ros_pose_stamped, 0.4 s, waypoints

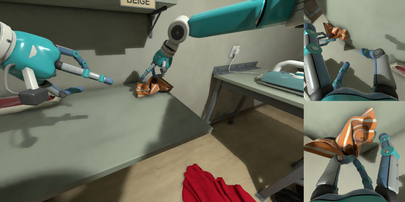R 633 -195 864, 49 23 -84, 76 35 55, 0, tips 0 -7 121, 76 0 122, 0 4 119, -76 0 122. L 464 69 929, 62 -45 -64, -52 38 -76, 40, tips 0 27 123, 96 0 109, 0 -26 123, -93 0 111. Base. Head -18 32. Camera 163 -28 1021, 81 -26 -53, -31 -95 0
right_pose: {position: {x: 0.6325, y: -0.1947, z: 0.8641}, orientation: {x: 0.519, y: 0.806, z: 0.240, w: 0.152}}
right_gripper: {position: 0.0000}
right_thumb: {thumb_x: 0.0000, thumb_y: -0.0072, thumb_z: 0.1210}
right_index: {index_x: 0.0756, index_y: 0.0000, index_z: 0.1215}
right_middle: {middle_x: 0.0000, middle_y: 0.0044, middle_z: 0.1187}
right_ring: {ring_x: -0.0755, ring_y: 0.0000, ring_z: 0.1217}
left_pose: {position: {x: 0.4640, y: 0.0689, z: 0.9287}, orientation: {x: -0.413, y: 0.807, z: -0.375, w: 0.192}}
left_gripper: {position: 0.0396}
left_thumb: {thumb_x: 0.0000, thumb_y: 0.0267, thumb_z: 0.1230}
left_index: {index_x: 0.0959, index_y: 0.0000, index_z: 0.1085}
left_middle: {middle_x: 0.0000, middle_y: -0.0264, middle_z: 0.1233}
left_ring: {ring_x: -0.0935, ring_y: 0.0000, ring_z: 0.1110}
base: {forward: 0.0000, left: 0.0000, turn_left: 0.000}
head: {pan: -0.314, tilt: 0.559}

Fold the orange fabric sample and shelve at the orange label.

right_pose: {position: {x: 0.5987, y: -0.1732, z: 0.8971}, orientation: {x: 0.485, y: 0.809, z: 0.286, w: 0.168}}
right_thumb: {thumb_x: 0.0000, thumb_y: 0.0158, thumb_z: 0.1022}
right_index: {index_x: 0.0764, index_y: 0.0000, index_z: 0.1210}
right_middle: {middle_x: 0.0000, middle_y: -0.0236, middle_z: 0.0933}
right_ring: {ring_x: -0.0755, ring_y: 0.0000, ring_z: 0.1221}
left_pose: {position: {x: 0.4640, y: 0.0689, z: 0.9283}, orientation: {x: -0.413, y: 0.807, z: -0.375, w: 0.192}}
left_gripper: {position: 0.0397}
left_thumb: {thumb_x: 0.0000, thumb_y: 0.0265, thumb_z: 0.1230}
left_index: {index_x: 0.0968, index_y: 0.0000, index_z: 0.1089}
left_middle: {middle_x: 0.0000, middle_y: -0.0263, middle_z: 0.1233}
left_ring: {ring_x: -0.0960, ring_y: 0.0000, ring_z: 0.1084}
base: {forward: -0.0001, left: 0.0000, turn_left: 0.000}
head: {pan: -0.314, tilt: 0.557}
